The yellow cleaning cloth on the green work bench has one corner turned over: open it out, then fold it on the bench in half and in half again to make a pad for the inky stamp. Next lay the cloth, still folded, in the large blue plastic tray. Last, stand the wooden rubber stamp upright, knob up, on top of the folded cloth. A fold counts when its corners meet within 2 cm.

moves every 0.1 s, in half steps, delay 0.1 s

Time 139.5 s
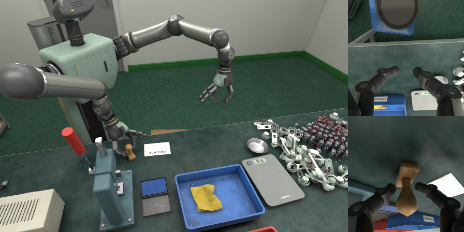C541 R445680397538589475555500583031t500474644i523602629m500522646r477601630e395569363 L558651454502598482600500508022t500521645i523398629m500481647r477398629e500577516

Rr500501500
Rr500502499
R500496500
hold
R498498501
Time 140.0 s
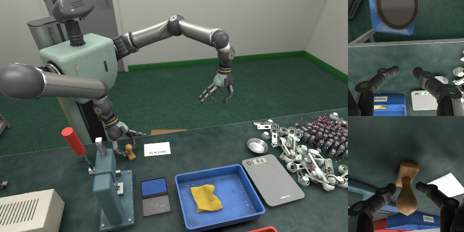C541 R445679397538589475555500583032t500475645i523603629m500524647r477603629e395569363 L558651454502598482600500508022t500521645i523398629m500481647r477398629e500577516

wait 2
R498500501t500501500m500499500
Rt500504499m500494499r500499501
R498500501t500502500m500499500r500500499
Rt500505500m500496500
Rt500505500m500496500r500501499
Rt500505500r500502498
Rt500505500m500495500
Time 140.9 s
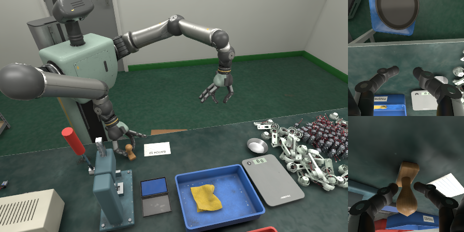C541 R445680397538589475555500583024t500479645i523603629m500520646r477600632e396569363 L558651454502598482600500508022t500521645i523398629m500481647r477398629e500577516

Rt500505500m500496500
Rt500505500m500496500
Rt500505500m500495500
Rt500501500m500499500
Rt500505498i500499501m500492497r500502498
Rt500509496i500496504m500485493r500499501
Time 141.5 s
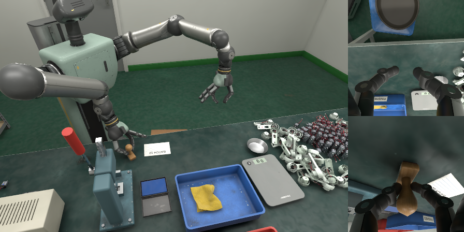C541 R445680397538589475555500583013t500485645i523603629m500515647r477599632e396569363 L558651454502598482600500508022t500521645i523398629m500481647r477398629e500577516

Rt500512494i500492506m500481491r500495504
Ri500492506r500494505
R498496501t500512495i500494505m500481492r500494505
R498484501i500493504r500495504
R500472500i500493504r500496503
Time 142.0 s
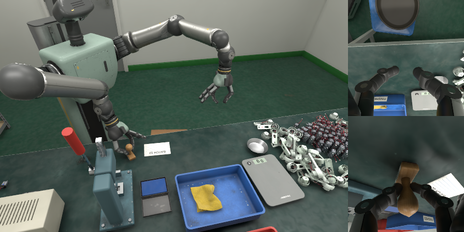C541 R445680397538589475555500583009t500486644i523594636m500513646r477594637e395569363 L558651454502598482600500508022t500521645i523398629m500481647r477398629e500577516

R504462498i500493504
R510454498i500493504r500498501
R517446495i500493504e471468508
R522442495i500493504
R514462496i500494503r500497502
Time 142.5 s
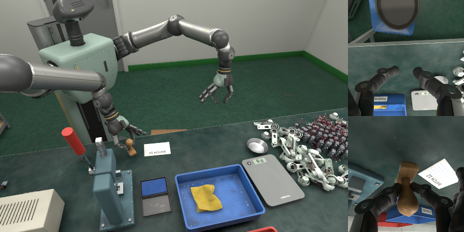C541 R448669396538589475555500584009t500486644i523584642m500513646r477588640e389562364 L558651454502598482600500508022t500521645i523398629m500481647r477398629e500577516

hold
hold
hold
R534484484500508500500r500501499
R572468464500514500500
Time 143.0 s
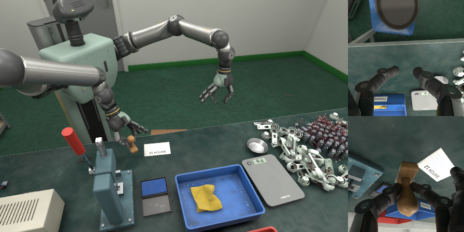C541 R450664395538589475555500583009t500486644i523578645m500513646r477586642e386559364 L558651454502598482600500508022t500521645i523398629m500481647r477398629e500577516

R586462456500514500500
R585464454500514500500r500498501e528498516
R580468454499516498500e535498522
R581470451499516498500r500496502e540504522
R580478447499514498500e543512521
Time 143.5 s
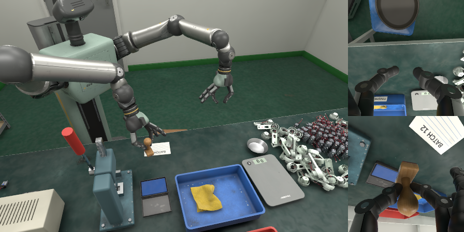C541 R472656383533589470566500575009t500486644i523578645m500513646r477585642e393559368 L558651454502598482600500508022t500521645i523398629m500481647r477398629e500576516

R580486443499512498500e547518519
R577494440499512498500r500497501e552524520
R573500437499512498500e555528523
R574504434499512498500r500497501
R574506434497512499500r500497501
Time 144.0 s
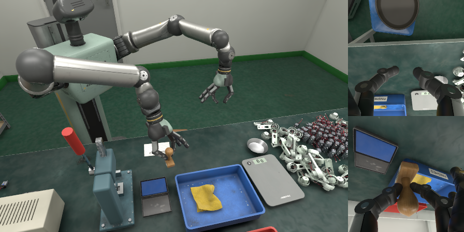C541 R494653367529589466575500566009t500486644i523578645m500513646r477581644e405564374 L558651454502598482600500508022t500521645i523398629m500481647r477398629e500576516

R574506434497512499500
R573508435499512498500e572570537
R561510444499510498500e567578537
R549514456499510498500e562576546
R540516462499508498500
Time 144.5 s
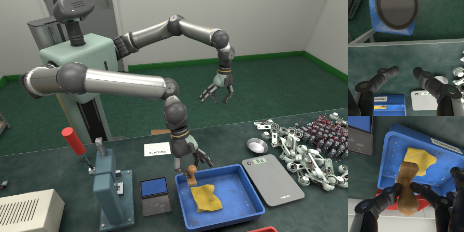C541 R514656350525590463582501557009t500486644i523578645m500513646r477578645e423579383 L558651454502598482600500508022t500521645i523398629m500481647r477398629e500576516

R530526472497504499500
R522538480
R512548488
R505554496
R499548498
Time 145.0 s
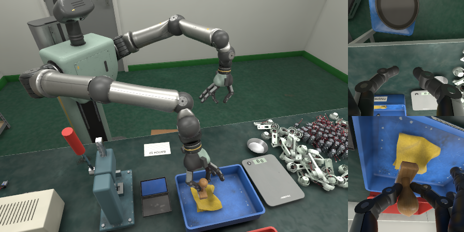C541 R523665343523589462584501554009t500486644i523578645m500513646r477578645e435597396 L558651455502598482600500508022t500521645i523398629m500481647r477398629e500576516

R497534497499500498500
R494526500
R493520503
R492518501
R492516501
